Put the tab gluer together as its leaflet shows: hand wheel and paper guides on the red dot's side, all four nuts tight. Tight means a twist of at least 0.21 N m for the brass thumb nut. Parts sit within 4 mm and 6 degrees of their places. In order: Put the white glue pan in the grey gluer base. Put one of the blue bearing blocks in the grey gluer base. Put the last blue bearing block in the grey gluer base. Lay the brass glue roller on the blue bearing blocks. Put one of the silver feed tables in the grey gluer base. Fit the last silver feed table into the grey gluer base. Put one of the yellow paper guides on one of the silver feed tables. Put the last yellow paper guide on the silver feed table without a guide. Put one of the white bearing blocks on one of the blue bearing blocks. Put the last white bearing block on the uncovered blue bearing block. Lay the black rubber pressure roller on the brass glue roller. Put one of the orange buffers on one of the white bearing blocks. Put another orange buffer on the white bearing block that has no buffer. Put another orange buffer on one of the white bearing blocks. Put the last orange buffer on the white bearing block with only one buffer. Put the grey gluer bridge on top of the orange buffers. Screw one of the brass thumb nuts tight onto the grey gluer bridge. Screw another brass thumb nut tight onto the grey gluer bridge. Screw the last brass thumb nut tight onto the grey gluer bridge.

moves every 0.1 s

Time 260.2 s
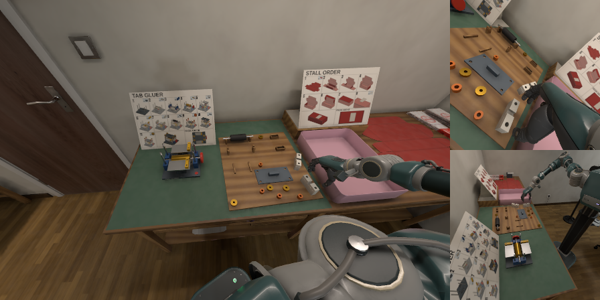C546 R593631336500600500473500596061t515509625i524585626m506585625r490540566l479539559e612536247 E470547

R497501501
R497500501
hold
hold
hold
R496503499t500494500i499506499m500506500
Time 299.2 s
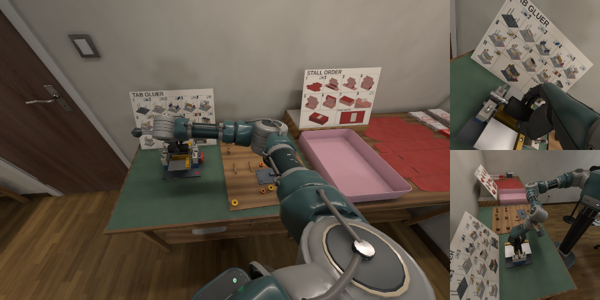C546 R445623370500600500491500600031t515524624i523570625m506570625r489543556l478542551e530576335 E470547

R500507499
hold
hold
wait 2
R499499498500501501500
R499500498500502501500
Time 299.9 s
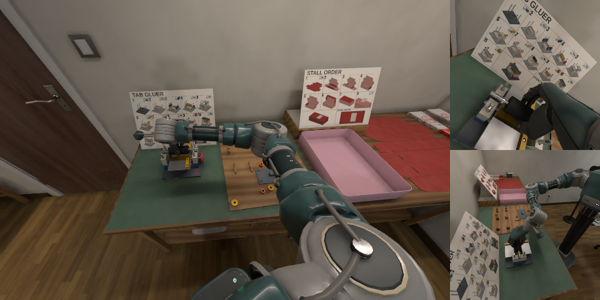C546 R445625370500600500491500600031t515524624i523570625m506570625r489543556l478542551e530577335 E470547

R499501499
R499502499
R499503498
R500503498
R500503499
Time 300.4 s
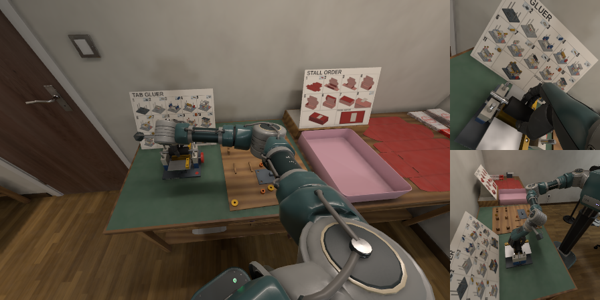C546 R444627370499600500493500600031t515524624i523570625m506570625r489543556l478542551e529578335 E470547

R500504499
R499505498
R499505498
R500504499
R500503499
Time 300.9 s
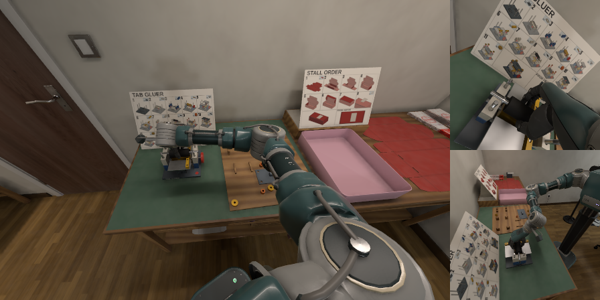C546 R444630370499600500493500600031t515524624i523570625m506570625r489543556l478542551e529580334 E470547

hold
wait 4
R500500498t502518496i499490498m500492498
Rt500499500i500499500m500499500
Ri500501500m500501500
Rt500499500i500502500m500502500
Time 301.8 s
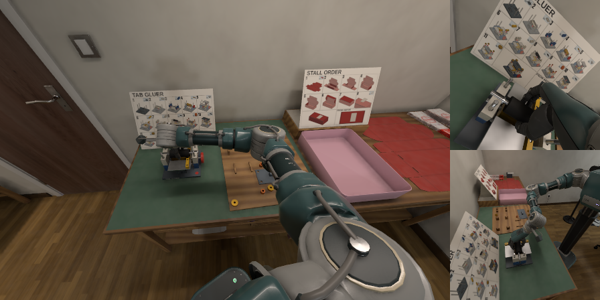C546 R444631370499600500493500600035t515522624i524572626m506572625r489543556l478542551e529580334 E470547

Rt500499500i500502500m500502500
Rt500498500i500502500m500502500
Rt500491500i500508500m500508500r500498504l500499503
Rt500492500i500507500r500499503
Ri500504500m500504500r500498507l501498506
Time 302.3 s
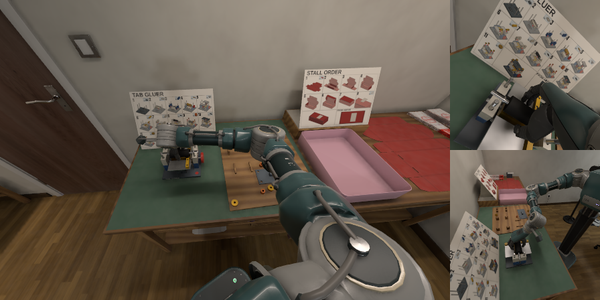C546 R444631370499600500493500600051t514514624i524580626m506580625r490542559l478541554e529580334 E470547

Rr500500504l501499503
R499493499t501500500r500500504l500500503e499494502
R499483499r500500502l500500502e500490503
R505474502501499500500r500500502e507486504
R515471508500495500500l501500501
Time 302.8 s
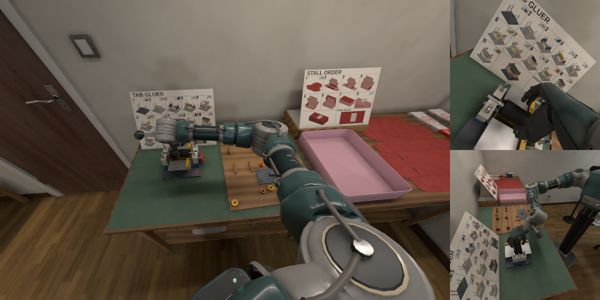C546 R445625370499600500492500600051t515513624i524580626m506580625r490541564l478540558e530577335 E470547

R528474516500492500500r500499501l501500501
R539482521500489500500r500499501
R547490523500487500500
R550493521500486500500r500500501
R551496517500486500500e550490488
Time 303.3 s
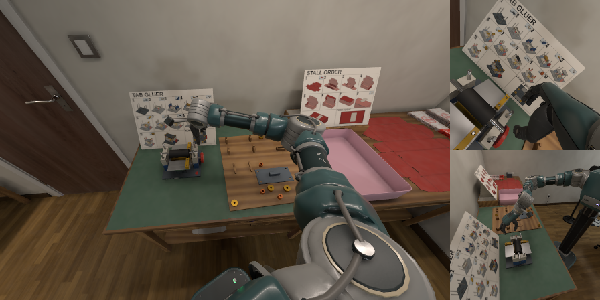C546 R466617381500600500472500596051t515513624i524580626m506580625r490540566l479540559e553571334 E470547

R552498514501487500500e551488484
R554500511501487500500
R555503506500487500500
R555504502500487500500
R555506497500486500500
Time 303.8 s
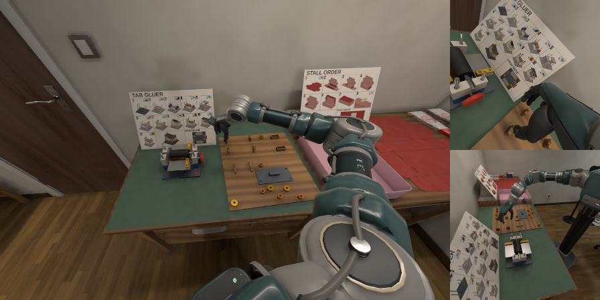C546 R494618386500600500449500586051t515513624i524580626m506580625r490540566l479540559e578566323 E470547

R554507493500486500500
R553509489500487500500
R552511485500487499500
R551513481500486499500
R549514478500486500500
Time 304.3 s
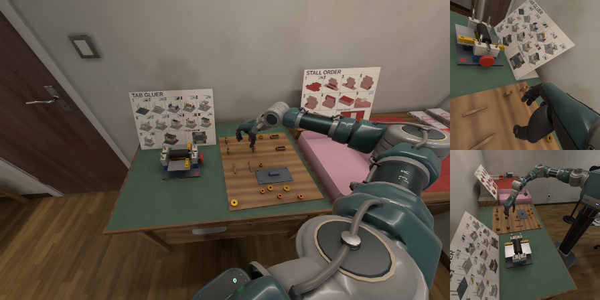C546 R525624379500600500428500569051t515513624i524580626m506580625r490540566l479540559e596559307 E470547

R546515477500487500500
R541516477500488500500
R534518478500490500500
R524518483500492500500
R513519490500494500500
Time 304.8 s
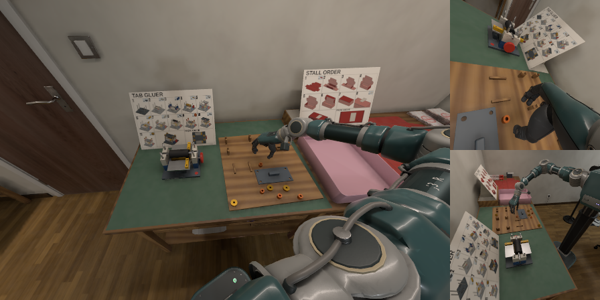C546 R542633369499600500416499555051t515513624i524580626m506580625r490540566l479540559e604552295 E470547

R505515495
hold
R499501498500500499500
hold
hold
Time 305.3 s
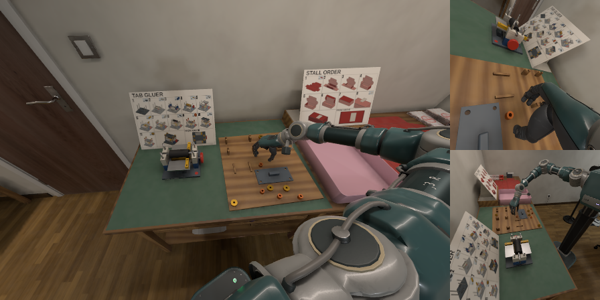C546 R543636368500600500416500554051t515513624i524580626m506580625r490540566l479540559e604552295 E470547

hold
R498505496t500506500i500494500m500495500
R497510493t500511500i500490500m500489500
R496513491t500510499i500495499m500496499r500500499
R496513492t499500500i500498500m500499500r500499500
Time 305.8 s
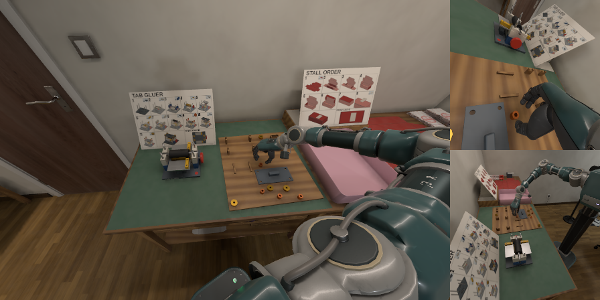C546 R542640366500600500416500554034t515523624i524572625m506573625r490540566l479540559e604552296 E470547

R497515494t500502500i500498500m500497500
R498517497t501510498i499494499m500494499r500500499l500500499
R499513499t500501500i500498500m500499500r500501500l500499500
R500508499t500504500i500497500m500498500
R499503498t501512497i500493499m500493498r500500498l500500499
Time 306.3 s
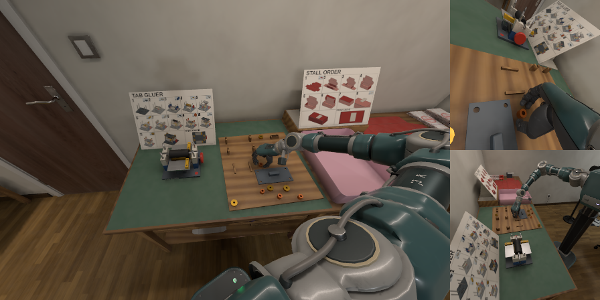C546 R542647365500600500416500554026t515527624i523567625m506569625r490540566l478539559e602555298 E470547

Rt500502500i500499500m500499500r500499500l501500500
Rt499494501i500503500m500502501r500500501
hold
Rt500499501i500498501m500499501l500500501
Rt500504500i500493500m500496500
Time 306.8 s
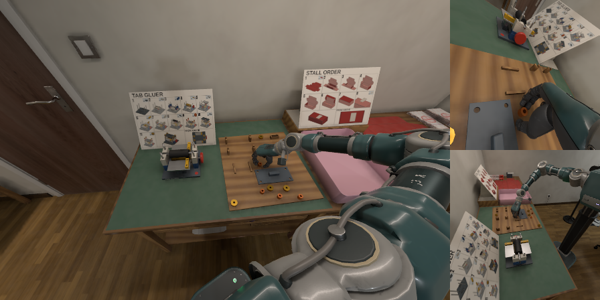C546 R542647365500600500416500554025t515527624i523567626m506568625r490540566l479539560e602555298 E470547

Rt500505500i500495500m500495500
Rt500505500i500494500m500495500
Rm500495500
Rt500501500i500499500m500498500
Rt500507498i500497499m500497499r500500499l500500499
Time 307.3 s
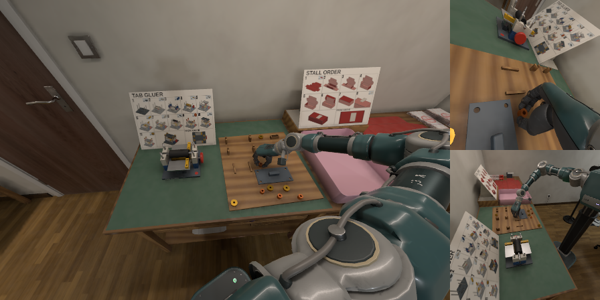C546 R542647365500600500416500554014t515532624i524560626m506561625r490540566l479539560e602555298 E470547

Rt501515495i499493497m500494497r500500497l501500497
Rt501512496i499494498
Ri499494498m500494497r500500497l501501497
R500498498t501510497m500493497r500500497l501500497
R500491498t501511497r500500497l500500498
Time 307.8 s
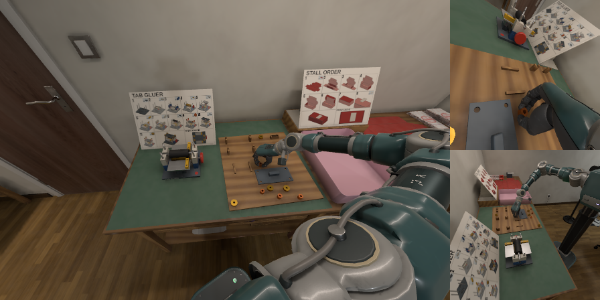C546 R542647365500600500416500554009t516535623i524557624m506561625r490540562l479539556e602555298 E470547

R499483499r500500497l500500498
R496473499501499500500
R492466500501498500500t500510497r500501497l500501498
R481463501500496500500
R470464504499496500500t500509497i499497499m500494498r500501498l500501498
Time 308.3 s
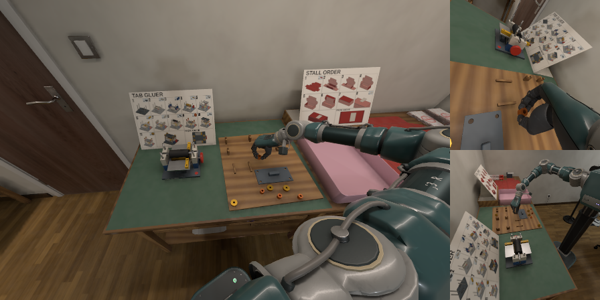C546 R538633366500600501414500551008t516535624i524557624m506561625r490541558l479540553e604552295 E470547

R460468506499495500500t500508497r500501498
R455472507500495500500i499497499l500501499
R452475508500495500500t500508498r499501499l500501499
R452478508500495500500t500509498r499502499
R451480508500495500500t501510497e476512529
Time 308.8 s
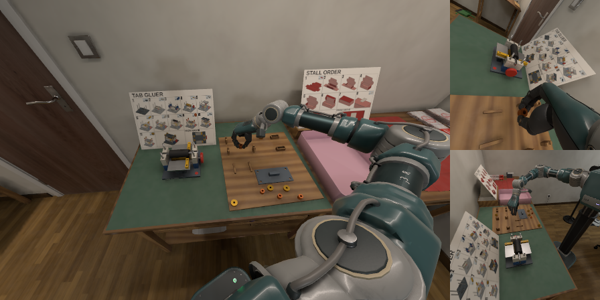C546 R513618371500600500409500542010t515534624i523558625m506560625r490543556l478542551e596559307 E470547

R450482508500496500500
R449483508501496500500
R450487508501495500500t501509497
R449488508500495501500
R449490509500495501500
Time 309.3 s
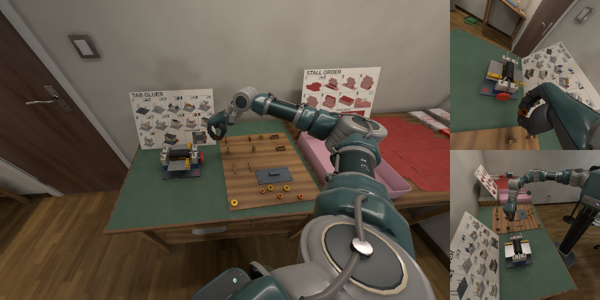C546 R486611376500600500406500534010t515534624i524558625m506560625r490543556l478542551e579564322 E470547

R450492508500495500500
R452495507501496500500e459502521
R457499505501496500500
R465504504501497500500
R478510502501498500500
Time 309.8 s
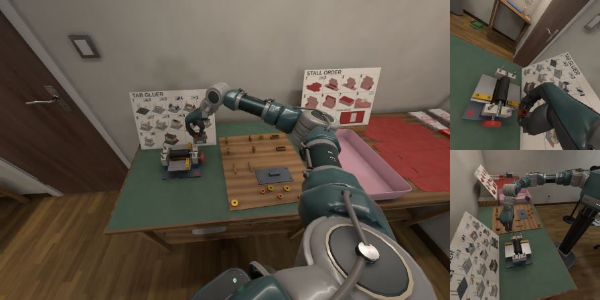C546 R466611380500600500404500528010t515534624i524558625m506560625r490543556l478542551e559567333 E470547

R489513500
R496509499500499501500
hold
hold
hold
R500500499
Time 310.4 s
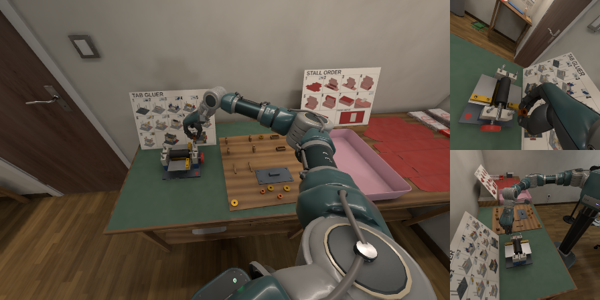C546 R463614380499600500403499526010t515534624i524558625m506560625r490543556l478542551e556569333 E470547

hold
hold
hold
R498499494
R497500491501500500500
R497502491
